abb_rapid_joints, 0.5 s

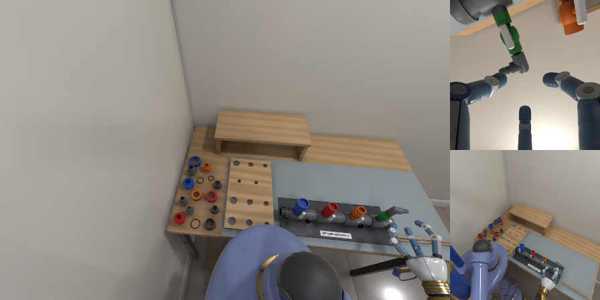R joints 146 97 64 104 10 42 -163, 265 -420 180, 100 0 -4, 3 63 78, 54, tips 0 -35 147, 30 17 147, -30 17 146. Torso joints 585. Base. Camera 14 157 843, 61 6 -79, 10 -100 0
MoveAbsJ [146.0,97.3,63.7,103.7,10.3,42.3,-162.6], vmax, fine, tool0;
g_MoveTo 54.1;
Set_thumb [0.0,-35.2,146.6];
Set_index [30.5,17.4,146.8];
Set_middle [-30.1,17.5,146.5];
Set_torso [585.0];
Set_base [0.0,0.0,0.0];

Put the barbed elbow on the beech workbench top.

MoveAbsJ [145.3,100.6,62.3,100.5,10.3,44.2,-164.8], vmax, fine, tool0;
g_MoveTo 53.7;
Set_thumb [0.0,-34.6,146.6];
Set_middle [-30.1,17.5,146.4];
Set_base [0.1,0.1,0.0];
